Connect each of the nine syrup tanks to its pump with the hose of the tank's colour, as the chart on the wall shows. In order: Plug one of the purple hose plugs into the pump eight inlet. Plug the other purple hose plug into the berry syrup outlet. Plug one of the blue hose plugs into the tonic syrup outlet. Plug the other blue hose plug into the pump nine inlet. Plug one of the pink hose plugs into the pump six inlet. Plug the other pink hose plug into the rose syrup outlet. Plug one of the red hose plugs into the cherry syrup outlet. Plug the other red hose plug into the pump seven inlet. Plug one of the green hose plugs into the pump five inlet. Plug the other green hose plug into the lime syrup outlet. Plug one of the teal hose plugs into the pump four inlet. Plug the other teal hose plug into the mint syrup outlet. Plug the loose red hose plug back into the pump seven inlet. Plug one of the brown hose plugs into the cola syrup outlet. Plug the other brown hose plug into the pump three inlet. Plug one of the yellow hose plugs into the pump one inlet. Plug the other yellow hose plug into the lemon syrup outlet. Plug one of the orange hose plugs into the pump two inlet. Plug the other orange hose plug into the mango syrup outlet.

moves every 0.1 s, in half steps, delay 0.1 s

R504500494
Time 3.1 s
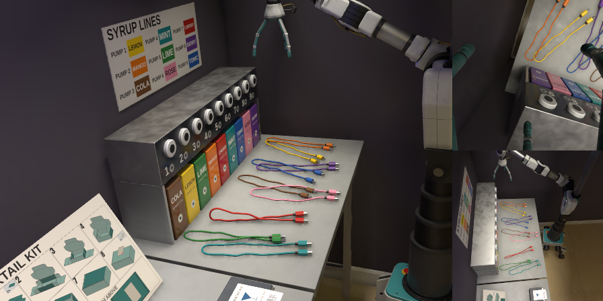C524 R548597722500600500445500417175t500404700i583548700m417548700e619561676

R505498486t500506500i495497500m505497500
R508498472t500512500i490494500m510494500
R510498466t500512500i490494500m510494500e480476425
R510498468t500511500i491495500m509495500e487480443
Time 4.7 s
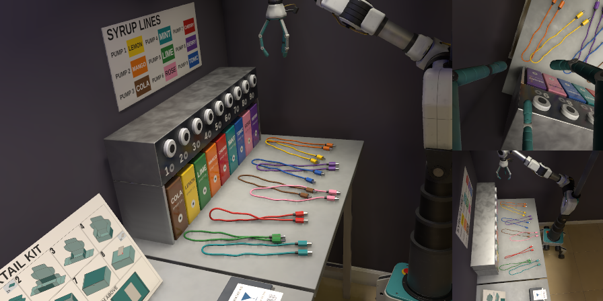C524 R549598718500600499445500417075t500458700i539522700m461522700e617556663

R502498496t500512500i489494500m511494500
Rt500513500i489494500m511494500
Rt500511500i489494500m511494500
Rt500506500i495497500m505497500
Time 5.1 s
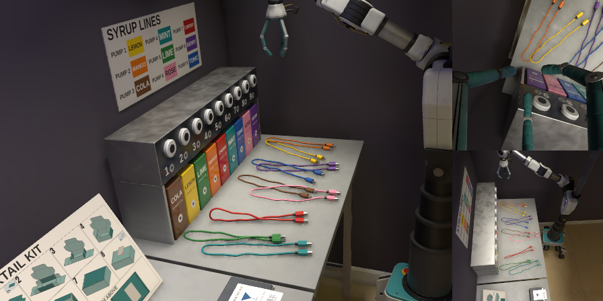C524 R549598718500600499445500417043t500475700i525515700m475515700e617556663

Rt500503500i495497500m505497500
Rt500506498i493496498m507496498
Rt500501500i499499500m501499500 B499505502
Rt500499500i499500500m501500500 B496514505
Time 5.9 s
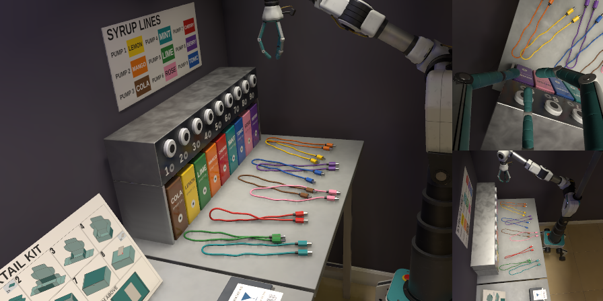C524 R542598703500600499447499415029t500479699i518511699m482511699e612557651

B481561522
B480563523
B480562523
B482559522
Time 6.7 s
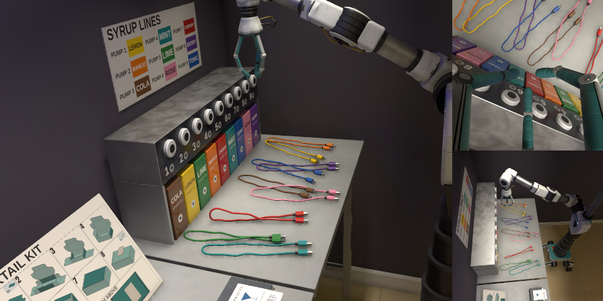C524 R517597636501600500458500409029t500479699i518511699m482511699e593556595

B496515506
hold
hold
hold
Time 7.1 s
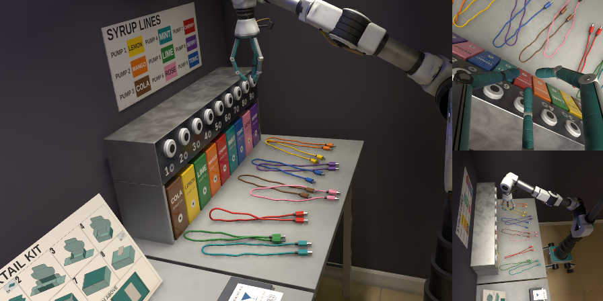C524 R514597628501600500459500409029t500479699i518511699m482511699e591556587

hold
hold
hold
hold
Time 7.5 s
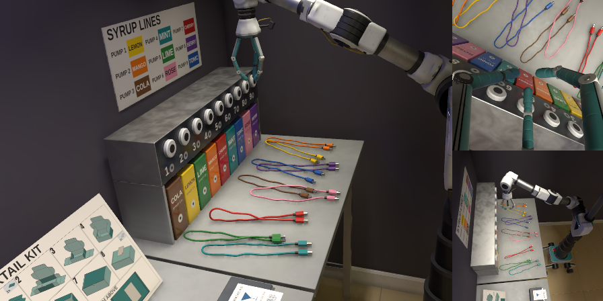C524 R515598630500600499459499409029t500479699i518511699m482511699e591556586

hold
hold
hold
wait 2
R504500498
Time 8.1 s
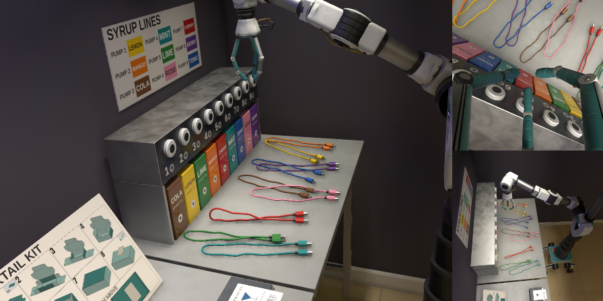C524 R515598629500600499459500409029t500479699i518511699m482511699e591556586

R504500502
R504502506502498500500
R505504512504498500500
R507504516504496500500
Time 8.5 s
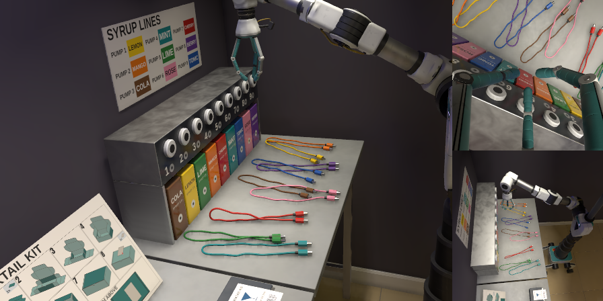C524 R515598630500600500460500409029t500479699i518511699m482511699e591557587

R507506518506496498500e491516512
R509506523506496498500e491518514
R508508529506496498500e491522516
R508508532506494498500e493524516
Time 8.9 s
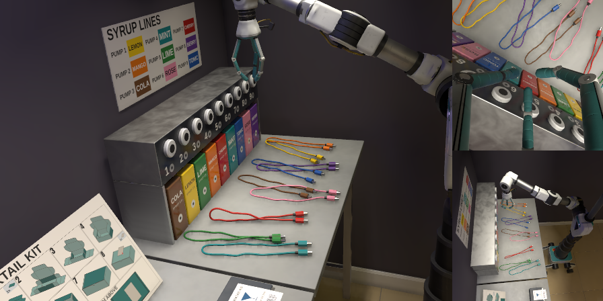C524 R516599634501600502461503408029t500479699i518511699m482511699e590558587

R510508537508494498500e491522518
R512510541510492499500e491522516
R512510543510492499500e491524516
R514508545512490497500e491526516
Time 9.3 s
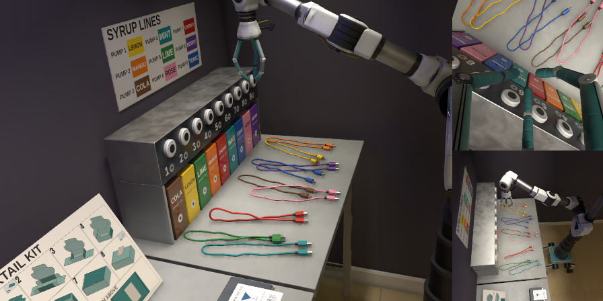C524 R517601641501600506465506407029t500479699i518511699m482511699e589560588

R515506547514490497500e487524515
R515504551514488497500e489528515
R515504551516486495500e489530515
R515502553518484495500e485532515
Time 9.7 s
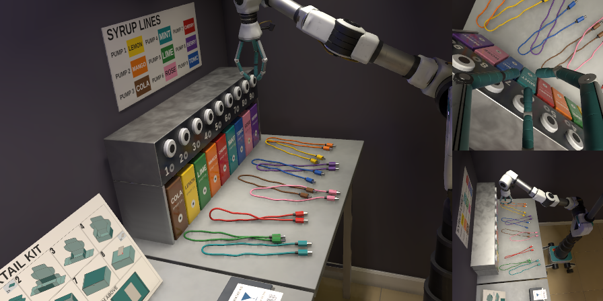C524 R518602649502599513470513405029t500479699i518511699m482511699e587564588

R515500553518484493500e489534517
R515496553520482493500e487534515
R515492553522480493500e485536513
R513488551523478491500e489538513
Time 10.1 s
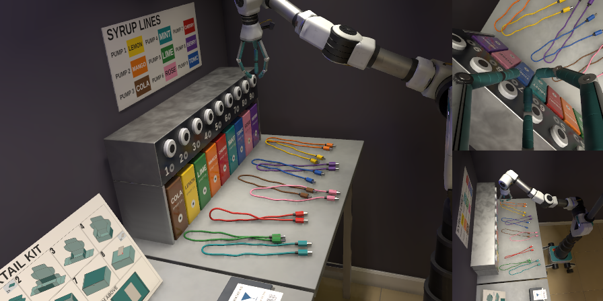C524 R520602659504597523479523405029t500479699i518511699m482511699e585568589

R511484549525476489500e489540511
R510480545527476487500e487540511
R508478540529474486500e485542509
R504474534529470484500e485542509
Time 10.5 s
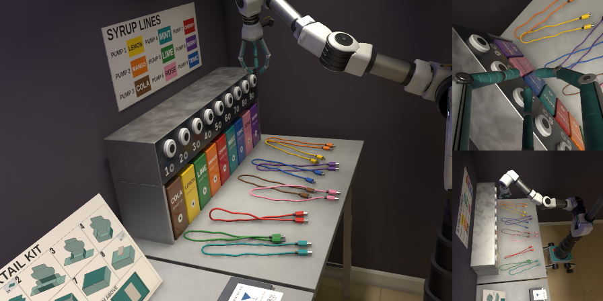C524 R522600668505593536492536407029t500479699i518511699m482511699e583574590

R500470530531468482500e486546507
R495464524533466478500e488546507
R489462515533464476500e490548503
R482460505536460472500e488552503
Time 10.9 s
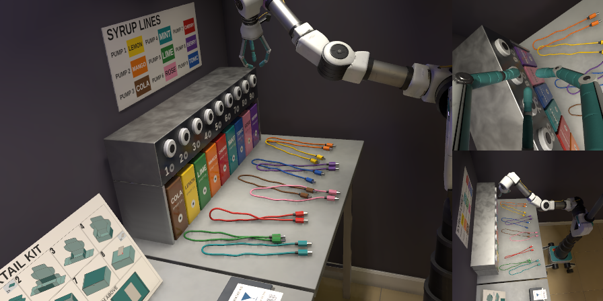C524 R521595674507586551512550414029t500479699i518511699m482511699e580581589

R476460495536458470500e488556499
R469460482538456466500e486558497
R460462470538456464500
R450464457540454460500e490560495
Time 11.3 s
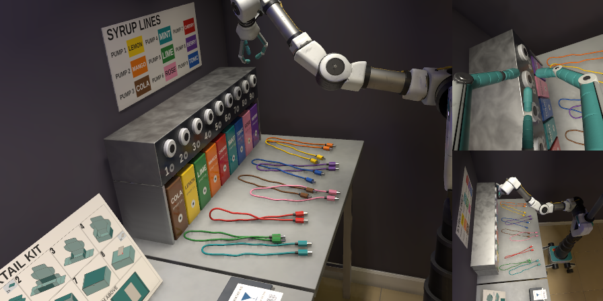C524 R517588675506573568538561431029t500479699i518511699m482511699e578589589

R441468443540450456500e490562495
R434474428543448450500e492568498
R425484412543448446500e496568494
R418494395545446444500e495572488
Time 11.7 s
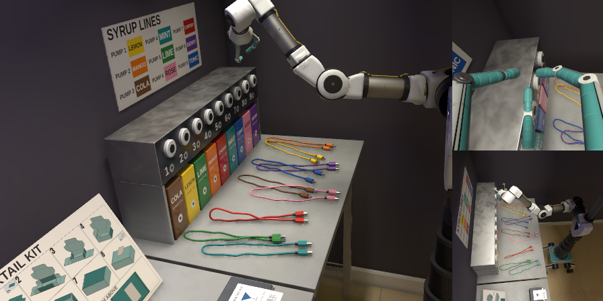C524 R508583668501556583568561458029t500479699i518511699m482511699e576599587

R412506379545446440500e497570486
R409522365548444436500e497576486
R408534357550446435500e501576486
R414546357554450435500e504580492
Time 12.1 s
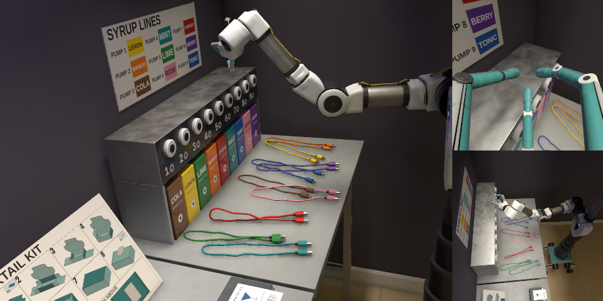C524 R496582654491538592589545490029t500479699i518511699m482511699e576610584

R427548374559460443500e510580505
R445540409569470456500e515584527
R466524454579482476500e525588557
R490504499590490499500e541592592
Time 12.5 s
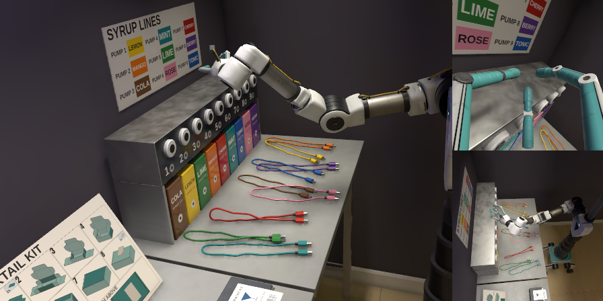C524 R482587633476508597597510523029t500479699i518511699m482511699e577623584

R511490527599492517500e556590621
R522488529603484528500e569586636
R525496515603474526500e582576643
R519512491601464516500e592564643
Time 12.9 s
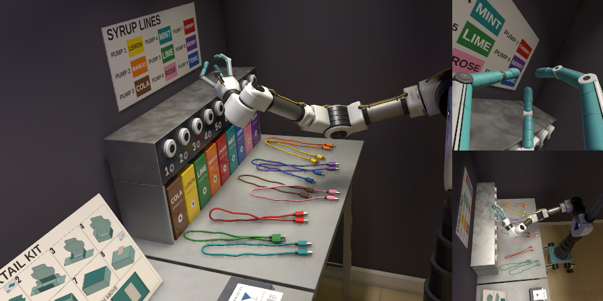C524 R482582636473458587595504531029t500479699i518511699m482511699e584637601

R506526466602456498500e598544642
R489536449603456478500e601518640
R469540442607462454500
R455538445610474438500
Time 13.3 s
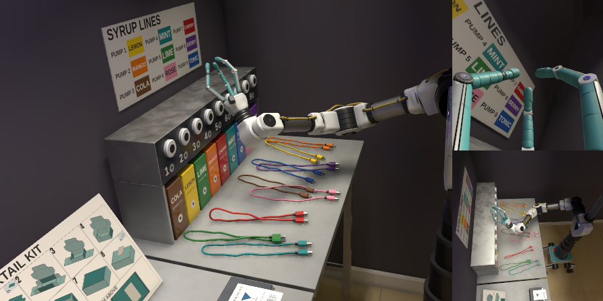C524 R482583630458422546586482548029t500479699i518511699m482511699e598645623

R448532459610488430500
R449530479610502430500
R458530498610510432500
R467554526610514434500t500496500
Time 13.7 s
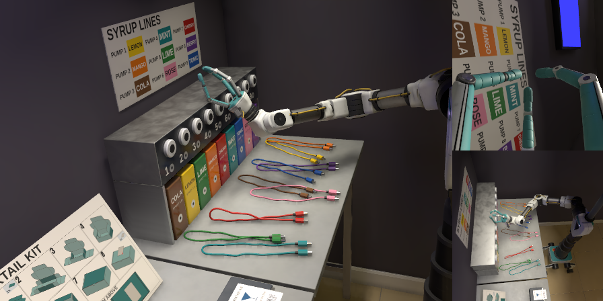C524 R473586619430429498568433529025t500484699i518511699m482511699e611638642

R479576553610516436500t500491501
R498600578610514438500t500486502
R519620599609512440500t500480502e595420563
R542638616603508442500t500475503
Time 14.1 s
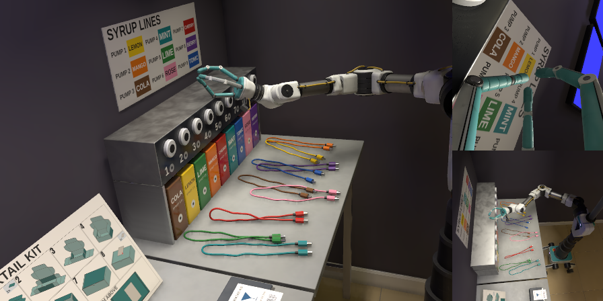C524 R470591620411464473542412478018t500496697i518511699m482511699e623621655

R567656628593506441500t500471503e606454548
R593670631585502441500t500468503e612474542
R619684633579498440500t500468503e618492538
R641694630567492442500e622506535
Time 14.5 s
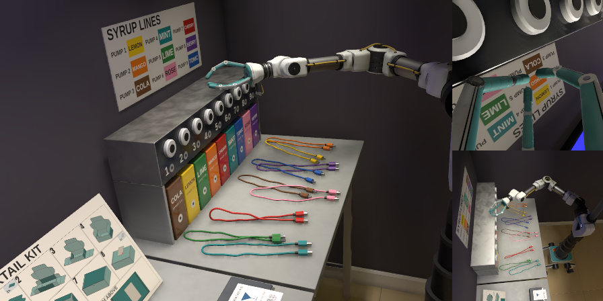C524 R480604637405511470514430430017t500497697i518511699m482511699e636603663

R447484483473496513500t500474506i495496500m505496500e466512490
R405452443t500465512
Rt500464514i496490499m507494499
Rt500462516i498497500m505497499
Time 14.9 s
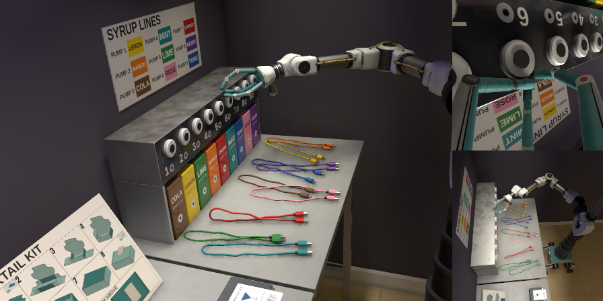C524 R488611645406516471510431428015t500506686i518508700m486508700e645601666

Rt500467511i484497499m501499500
R465512474t500472504i502502500m495503500
R485518473i505504500m494504500
R500512468t500490499
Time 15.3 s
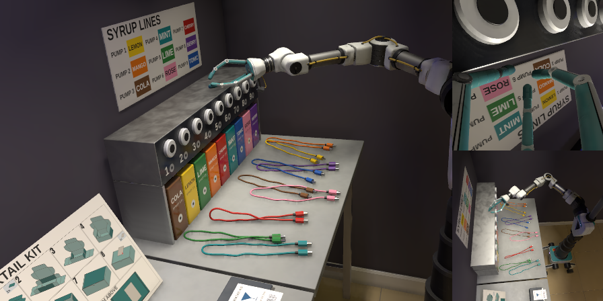C524 R478601642404512473511431429032t500467703i515508700m485508699e638595663

R520506463t500497499
R534498460t500500499
R546490462t500503498
R558478465490498507500t500504498
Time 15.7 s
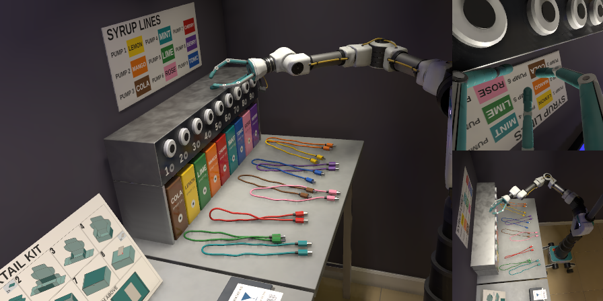C524 R481601639405513471513430429037t500467702i518510700m482511699e641597664

R576468462488498501500t500505499
R596462463487498489500t500508499
R616470466482498471500t500508499
R632482471475496453500
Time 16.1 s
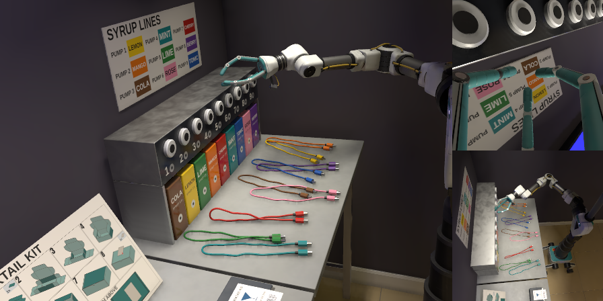C524 R493598635406513470511426434032t500475700i518510700m482511699e650603667

R651500478471496438500t500503500
R665516485470498430500
R670532497470502424500
R668544513470506418500
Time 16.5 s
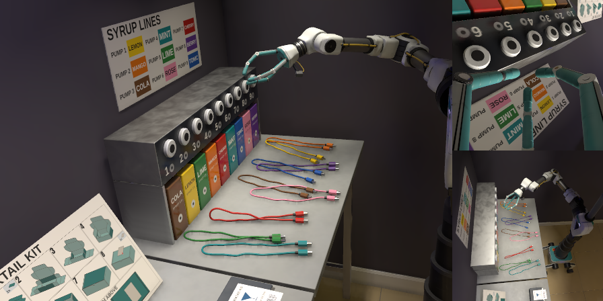C524 R515600633413536466487417446029t500479699i518510700m482511699e665596669

R661554527471512414500
R652560538475516412500e534482496
R646566550477520411500e522478495
R637572560483526409500
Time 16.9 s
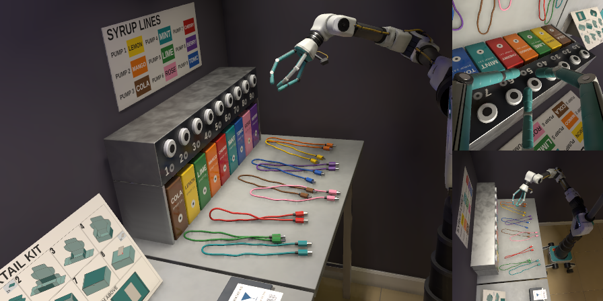C524 R541611638433564464449424460029t500479699i518510700m482511699e676594669

R626580569487530407500
R616590576491534407500
R602600584497536410500
R585612587503540412500e448486499
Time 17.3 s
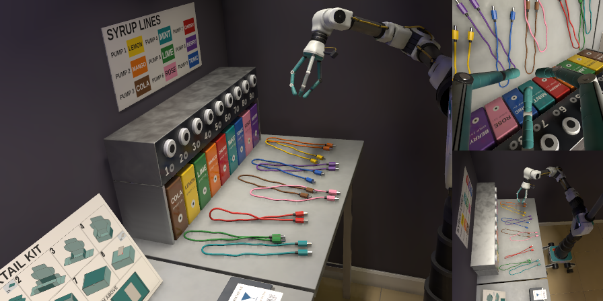C524 R562625649463587466414455476029t500479699i518510700m482511699e676591668

R569622590509542414500e432488498
R551632591514542419500e416488495
R533642590518542423500
R519648585522542427500
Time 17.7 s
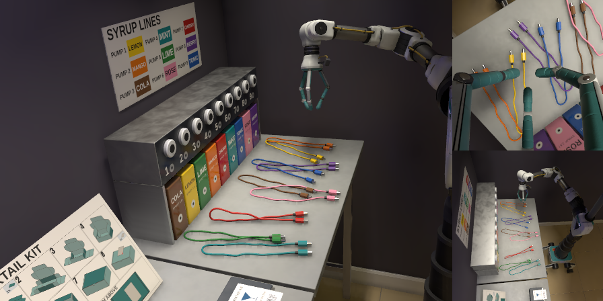C524 R575645664498596473400497496029t500479699i518510700m482511699e667589668

R504644578526542433500
R496634568527542445500
R491616556524544461500
R492592542523544475500e429528486
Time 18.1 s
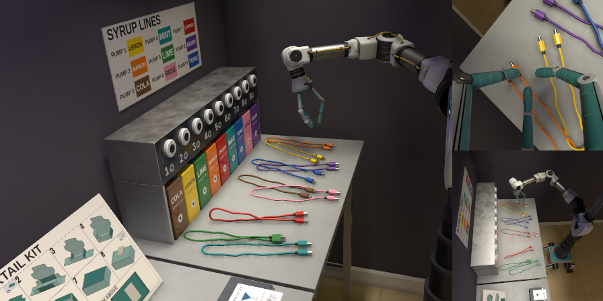C524 R577667677527595482407530519029t500479699i518511700m482511699e649591666

R494566530521544485500
R495542518517538491500
R498522508512526495500
hold
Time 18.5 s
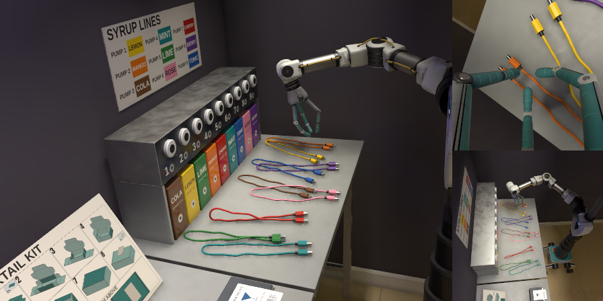C524 R576678682532593484417536543029t500479699i518511700m482511699e640595664

R500500498504506500500
hold
hold
hold
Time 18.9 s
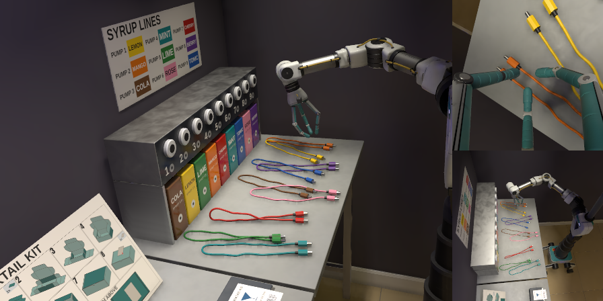C524 R576679683532594485419535547029t500479699i518511700m482511699e640595664

R514510495498502500500
R530524494496506500500
R549544491496508500500
R559554489496510500500
R559554489496508500500
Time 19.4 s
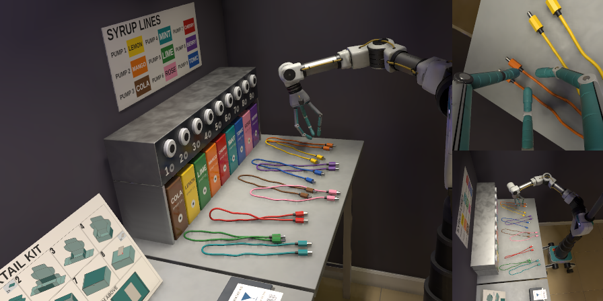C524 R579682682531593483420536548029t500479699i518511700m482511699e643597665

R553550489496508500500
R536544492496506500500
R522540493
R508536494
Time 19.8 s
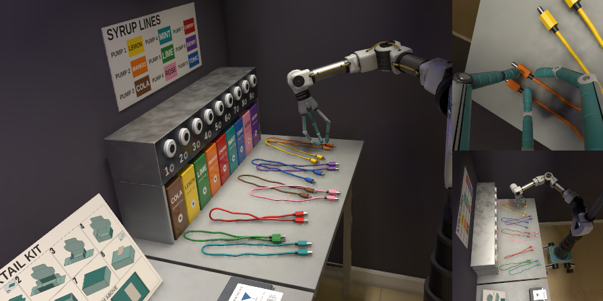C524 R587690681531593480422537551029t500479699i518510700m482511699e651600667

R504530496
R504518494
R511512491
R515510489e506500502
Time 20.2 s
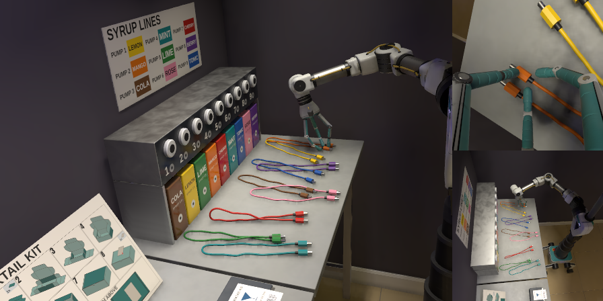C524 R588695681531593479423537551029t500478699i518511700m482511699e650602667

R515510489500500498500t500500501i497498500m502499500
R512512493494500492500t500500501i495497500m504498500
R508512494489500483500t500499500m504498500
R504512496489500483500i495497500m504498500
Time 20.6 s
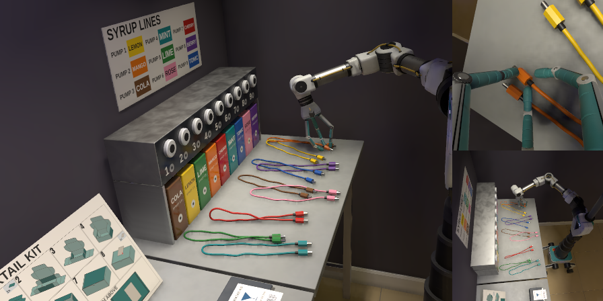C524 R590695680532592479423538551028t500478699i516509700m483510699e651602667

Ri496498500m503498501
Ri500501500m503499501
Rt500501500i499501500m500502501
R506498494t500508498i491497497m507498498
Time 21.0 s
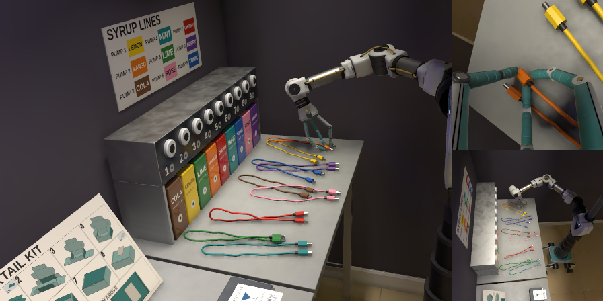C524 R590696679539589474426547549020t500476699i511505699m488505699e645603666

R506490494t500514496i483492494m513494495
R504476496t500517495i479489492m518491493
R504462496t500515496i481488492m518490492
R500448496i485488493
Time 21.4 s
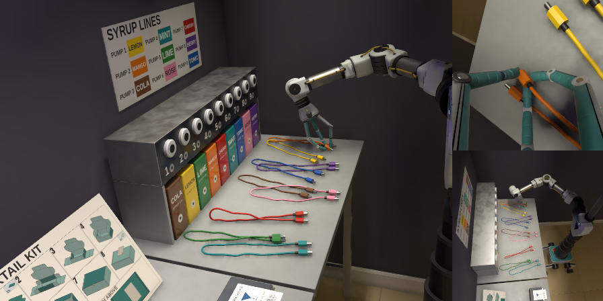C524 R591695679539588474426547549014t500480698i507505698m490505698e645603666

R500444496t500511497m518490492
R502454496
R502470496
hold
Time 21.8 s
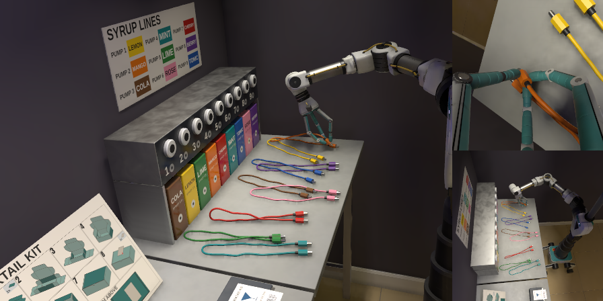C524 R591688679539588474426547549012t500481698i507504698m491504698e647600666

hold
hold
hold
hold
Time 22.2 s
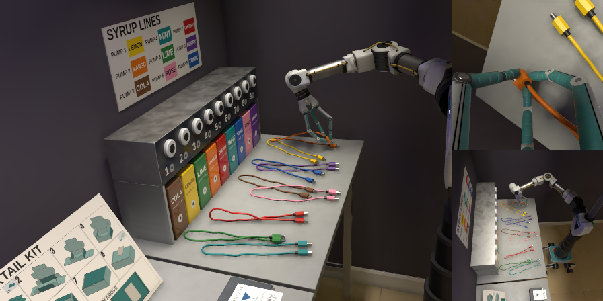C524 R591686679539588474426547549012t500481698i508504698m491504698e647600666

hold
R498496498
hold
hold
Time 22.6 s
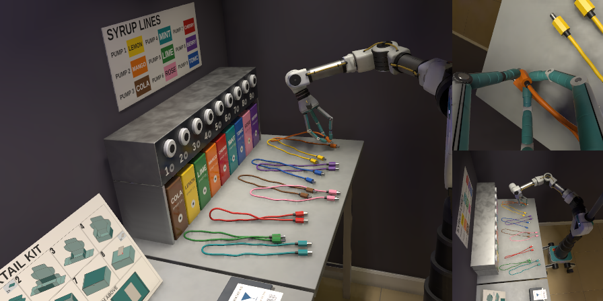C524 R591686679539588474426547549012t500481698i508503698m491504698e647600666

hold
hold
Ri484490492m516490492
hold
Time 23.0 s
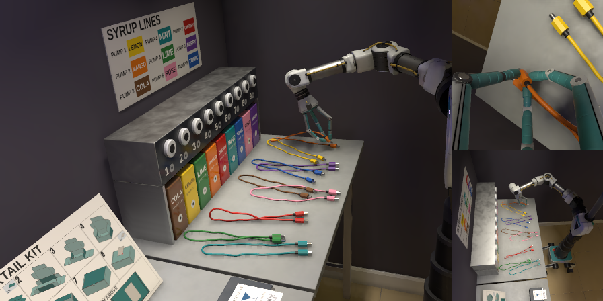C524 R590686679539588474426547549012t500481698i508503698m491504698e647600666

hold
hold
hold
hold
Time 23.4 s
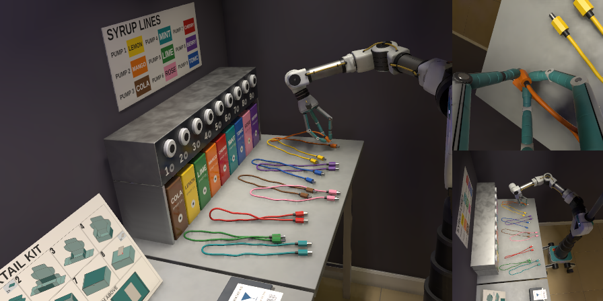C524 R590686679539588474426547549012t500481698i507503698m491504698e647600666

hold
R485484487500510500500
R467472476502520502500
R438470459502530502500e459486488
